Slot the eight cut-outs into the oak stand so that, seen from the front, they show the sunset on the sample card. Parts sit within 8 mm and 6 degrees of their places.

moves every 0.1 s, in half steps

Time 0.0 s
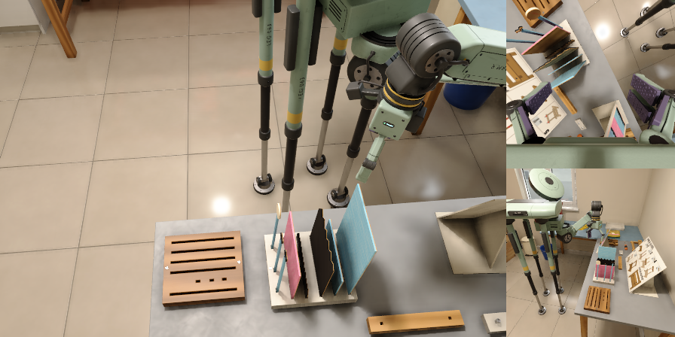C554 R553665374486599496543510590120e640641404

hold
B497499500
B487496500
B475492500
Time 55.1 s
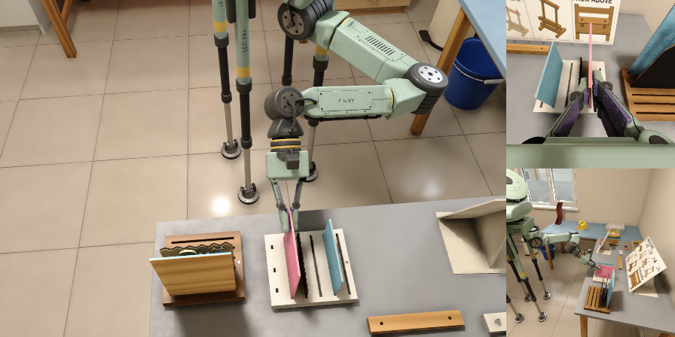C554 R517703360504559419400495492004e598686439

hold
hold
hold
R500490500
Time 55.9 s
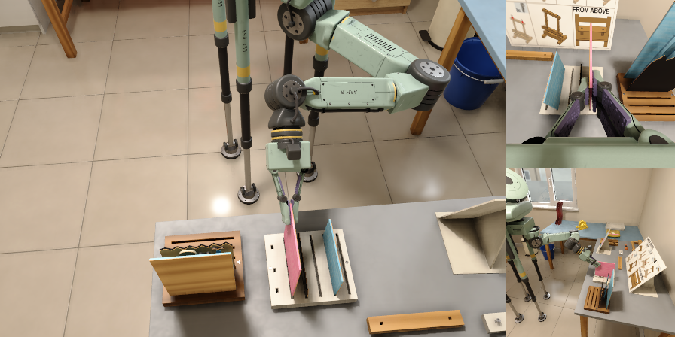C554 R517694360502559419400495494003e598682439

R501464517498518501500
R500478522498528501500
R497486525497534499500
R494492528498536501500
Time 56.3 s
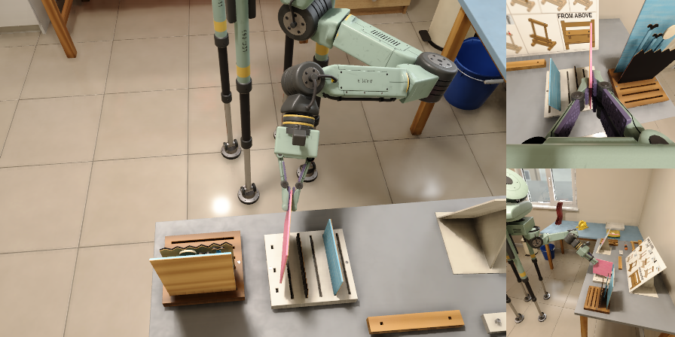C554 R516690365486558420401496514003e604683445

R493496531498538501500
R493500529498540501500
R492502527500540500500
R488502524500540500500
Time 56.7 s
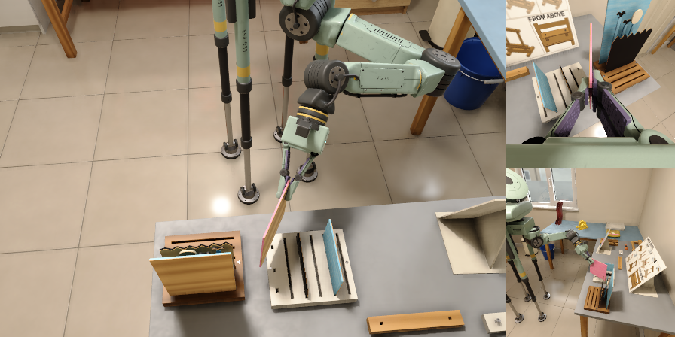C554 R515690371466558426408495538003e610688456

R482504520498540501500
R479506513498540501500
R474506504501540502500
R469506493501540502500
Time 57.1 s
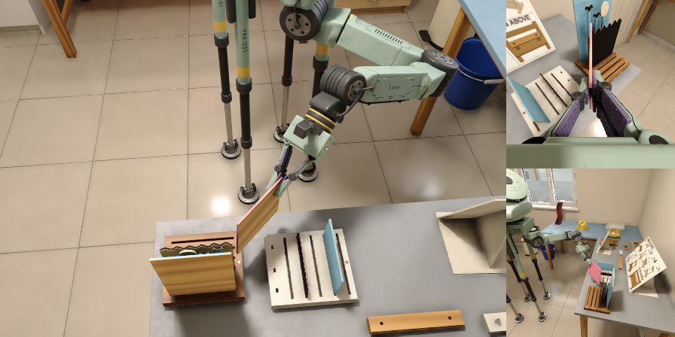C554 R511691374446557438423495563003e611692459

R462508481498542501500
R458510472498540501500
R457508464498538501500
R456506457498540501500
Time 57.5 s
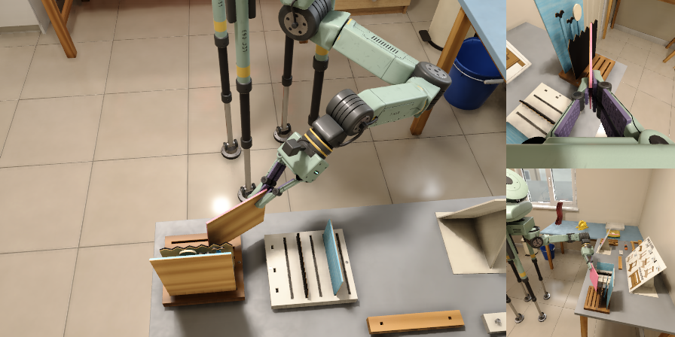C554 R501692367428556459448495585003e606695451

R454506452498540501500
R452508453498538501500
R454508456498536501500
R458508457498534501500
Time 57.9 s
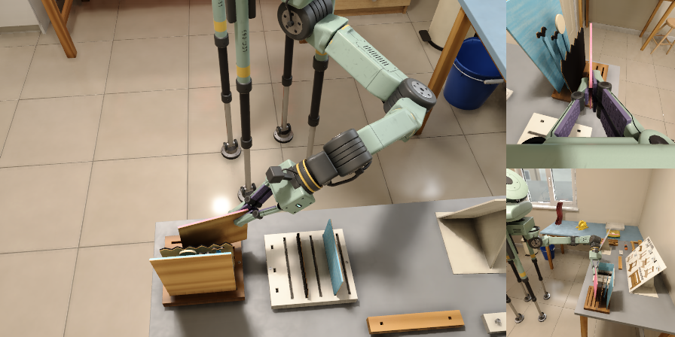C554 R491694358419556481474495596003e593696437

R463506457498532501500
R468508464498526501500
R473510472500520500500
R484512483500512500500
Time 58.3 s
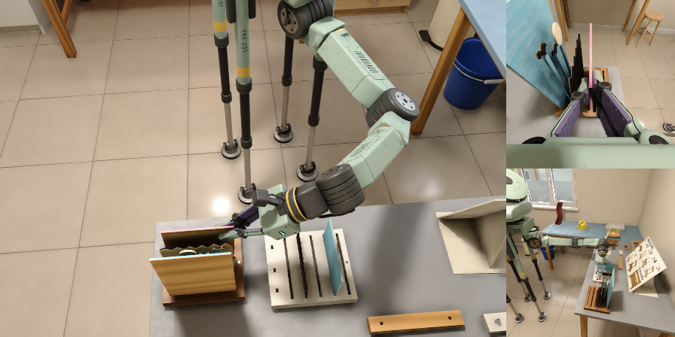C554 R485696350417555496492495600003e580694427

R495512493
R502510499
hold
hold
R500500500
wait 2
